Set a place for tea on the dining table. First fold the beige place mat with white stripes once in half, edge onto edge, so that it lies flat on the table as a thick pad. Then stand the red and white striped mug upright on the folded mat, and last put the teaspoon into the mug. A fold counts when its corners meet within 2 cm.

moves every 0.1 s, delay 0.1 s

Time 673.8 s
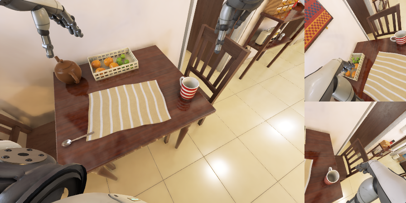C553 R550552346500600499532501595096t515488623i521606624m504606625r487607622l472604602e582530275 L436550339500600501468500405096t515512623i521394624m504394625r487393622l472396602e395544275

hold
Lm500502500
Li498500500m500519499r500511501l500502501
Li496500500m500544485r500542494l502524507
Li495500500m501555462r502563467l506554496
Lm502540457r503550448l507561468
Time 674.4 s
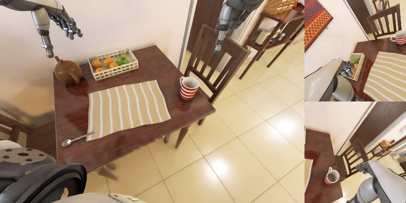C553 R550552346500600499532501595096t515488623i521606624m504606625r487607622l472604602e582530275 L436550339500600501468500405080t515512623i517394624m504440609r488438613l474424609e395544275

Li498500500m502517470l505538455
Lm501504488l501511465
Lm500501494l500500486
Rt500501500i500499500m500499500r500499500l500499500 Lt500499500i500501500m500500495r500499495l500498494
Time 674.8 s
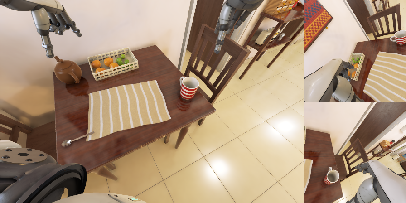C553 R550552346500600499532501595096t515488623i521606624m504606625r487607622l472604602e582530275 L436550339500600501468500405072t515512623i515395624m506457578r490461570l478462563e395544275

R498505499500499500500t500512501i500488501m500488500r500488500l500491505 L498506497500499500500t500488501i500511501
R495513498500497500500t500512501i500486501l500492504 L495515494500496500500t500486501i500513501
R491522497500495500500t500514501i500487500m500488500r500489500 L491525490500493500500t500487499i500515495r500500499e513554514
R488528495500493500500t500513500i500488500m500488500r500488500l501489503 L487534485499491500500t500489493i500514487e511550500
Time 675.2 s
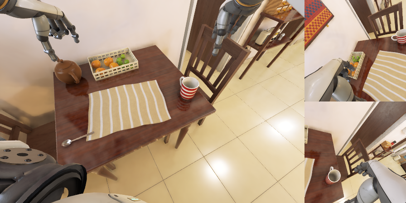C553 R548556346500600499529501596080t515499624i521593625m504595625r487596622l472596607e583531275 L435555338500600501472501404053t515500624i515407625m506456574r490459566l478461560e397554280

R487533493500491500500t500512500i500488500m500488500r500488500l500487502 L484540482499489500500t500487485i500513484e507547484
R485537493500491500500t500512500i500488500m500488500r500489500l500488501 L482543481499488501500t501490484i501510488e504542472
R484540493500490500500t500511500i500488500m500488500r500488500l500493499 L481544480499487501500t501489489i501510495e503537462
R484540493500490500500t500510500i500490500m500488500r500488500l500492499 L482544481499488501500t501489496i501509499e502530455
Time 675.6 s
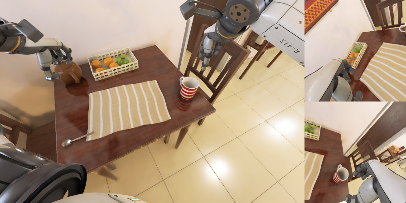C553 R542571343500600499516501599050t515514625i521578625m504581625r488581622l473580610e586539274 L428572330500600501488501401030t516485609i516424608m506456574r490460566l479461560e401575274

R484538493500490501500t500508500i500495500m500495500r500495500l500497500 L483543481500488501500t501492499i501505500e503523451
R484539493500490500500t500502500i500497500m500495500r500495500l500496500 L483543481500488501500t501492500i501505500e503517446
R485539494500491500500t500503500l500497500 L483542481499488500500t500501499i501503499m500500499l500500499e508514448
R484539493500491500500t501507498i500495499m500497499 L482543481499488500500t500495497i501509496m500500497r500500497l500500498e517517453
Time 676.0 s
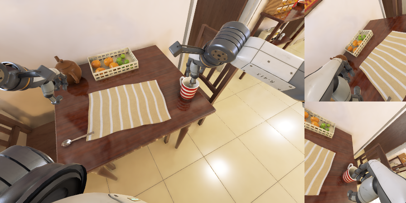C553 R535589339501600499501501600033t515522625i521570625m504571625r488572622l473574609e588549274 L420591322500600501507501400015t517474607i517433608m506456574r490460566l478461560e403586252

R484539493500490500500t500501500i500499500m500499500 L483544481500488501500t500499500i500501500m500500501r499500500l500501500
R484539493501490500500t500499500i500501500 L484544481500488501500m500500501r500500501
R484539493501491501500t499498501 L483543481499489500500t500498500i500502500m500500501r500500501l501500500
R484539493500491501500 L483544481499488500500t501491496i502510496m500500497r500500497l501499498
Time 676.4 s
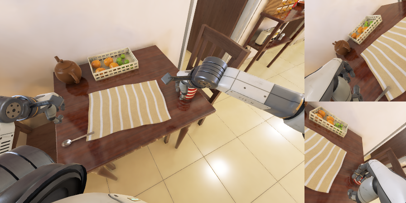C553 R528606336501600500486500599030t515524624i521569625m504570625r488570622l473572609e587558273 L413611314500600500525500403012t517473606i518435607m506457574r490460566l478461560e413594233

R486535494500491500500 L484541482500489500500t500499500i499499501m500500501r500500501l501500500
R488530495500492500500 L486536484500490500500t500502501i499495502m500500501r500500501l500500501
R490524496500494500500 L489530487499492501500
R493518497500496500500 L492522490500494501500e511500489
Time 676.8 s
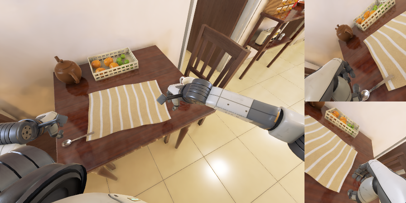C553 R522621333500600500474500596030t515524625i521569625m504570625r488570622l473572609e585566273 L406628306500600500541500409009t517470606i518436608m506457574r490460566l479461559e425598220

R496510498500498500500 L495513494e503497492
L498505497500499500500e499497497
R500500500
hold
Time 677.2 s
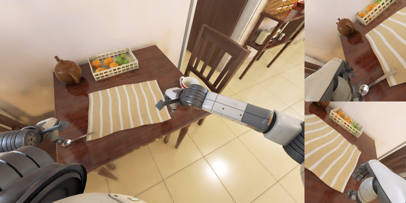C553 R520624333500600500471500596030t515524625i521570625m504570625r488570622l473572609e584568272 L404632304500600500544500410011t517471606i517434608m506457574r490460566l479461560e428597217

hold
R500500500 L503504501
L508512502
L512520503
L515526504500501500500
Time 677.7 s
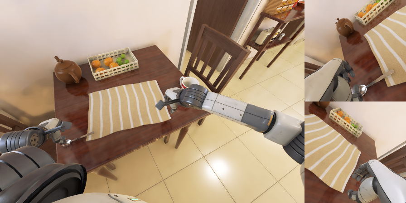C553 R520624333500600500471500596030t515524625i521570625m504570625r488570622l473572609e584568272 L407636305500600500544500410011t517471606i517434608m506457574r490460566l479461560e431599217

L513527503
L509526502
L505522500
L502517500
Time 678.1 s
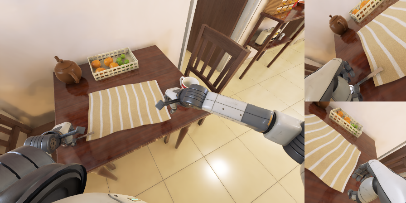C553 R520624333500600500471500596030t515524625i521570625m504570625r488570622l473572609e584568272 L411646306500600500544500410011t517471606i517434608m506457574r490460566l479461560e435602217

L500511500
L500505500
hold
L500502499
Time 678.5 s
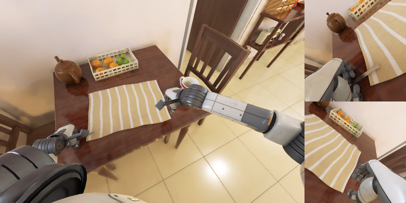C553 R520624333500600500471500596030t515524625i521570625m504570625r488570622l473572609e584568273 L411651306500600501544501410010t517471606i518435607m506457574r490460566l479461560e437603218

Lt500501501
Li499499502
hold
Li499498502
Lt500500501i500499502
L500502499t500495500i500504501
L500501499
Li500505501
Lt500498500i500505500
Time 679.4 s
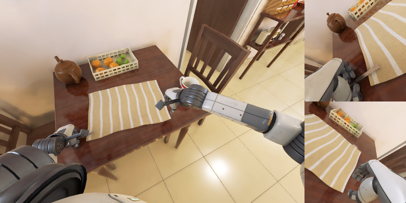C553 R520624333500600500471500596030t515524625i521570625m504570625r488570622l473572609e584568272 L411650306500600501544501410005t517468606i518438608m506457574r490460566l479461560e437603218

Lt500498500i501505500
L500501498t500503500i501505500
Li500505501
Li500504500
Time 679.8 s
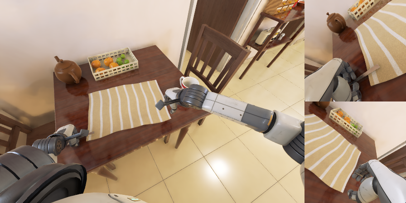C553 R520624333500600500471500596030t515524625i521570625m504570625r488570622l473572609e584568272 L411650306500600501544501410001t517466606i519443608m506457574r490460566l479461560e437602218

L500501499i500504500
Lt500497499i500501499r500500499l500500499
Lt501495498i501502498m500500497r500500497l500500497
Lt501495498i501502498l501500497
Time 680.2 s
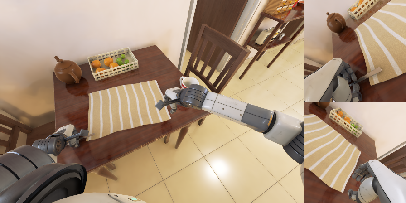C553 R520624333500600500471500596030t515524625i521570625m504570625r488570622l473572609e584568272 L411650306500600500544500410001t517468606i519447607m506457574r490460565l479461559e437602218

Lt500497499i500503499m500500497r500500497
Lm500500497r500500497l501499498
Lm500500497l500500498
Lm500500497r500500497l500500498
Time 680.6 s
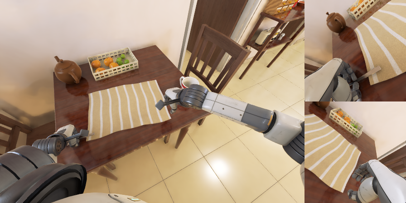C553 R520624333500600500471500596030t515524625i521570625m504570625r488570622l473572609e584568272 L411650306500600500544500410000t518465606i519447607m506457569r490460562l479460556e437602217

Lm500500497l500500498
L500497500
L500491500m500499498r500499498l500499498e492495497
L502487495500503500500t500497499i501505498m500499498e484486490
